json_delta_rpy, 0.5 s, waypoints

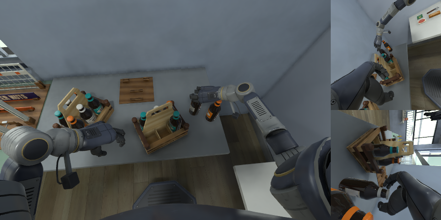R 555 -226 176, 69 12 -71, -18 98 0, 45, tips 15 17 125, 23 76 126, 7 77 126, -10 40 66, -22 39 60. L 272 152 333, -1 0 -100, -53 85 0, 42, tips 15 -18 124, 24 -75 125, 6 -75 125, -10 -41 66, -21 -40 60. Base. Head -6 60. Camera 99 -7 855, 49 -5 -87, -10 -99 0

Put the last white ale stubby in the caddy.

{"right": {"position": {"x": 0.0, "y": 0.2, "z": -0.2}, "grip": 0.34, "thumb": {"thumb_x": 0.0, "thumb_y": 6.0, "thumb_z": 0.0}, "index": {"index_x": 0.0, "index_y": -6.0, "index_z": 0.0}, "middle": {"middle_x": 0.0, "middle_y": -7.2, "middle_z": 0.0}, "little": {"little_x": 0.3, "little_y": 0.3, "little_z": -0.7}}, "left": {"position": {"x": -0.1, "y": -0.3, "z": 0.0}, "rotation": {"roll": -0.4, "pitch": 0.1, "yaw": 0.0}, "thumb": {"thumb_x": 0.1, "thumb_y": 0.4, "thumb_z": 0.0}, "index": {"index_x": 0.0, "index_y": -0.4, "index_z": 0.4}, "middle": {"middle_x": -0.1, "middle_y": 0.3, "middle_z": -0.1}, "ring": {"ring_x": 0.0, "ring_y": 0.0, "ring_z": -0.8}, "little": {"little_x": 0.1, "little_y": 0.0, "little_z": 0.1}}, "base": {"forward": -0.1, "left": 0.0, "turn_left": 0.0}, "head": {"pan": -0.1, "tilt": 0.0}}
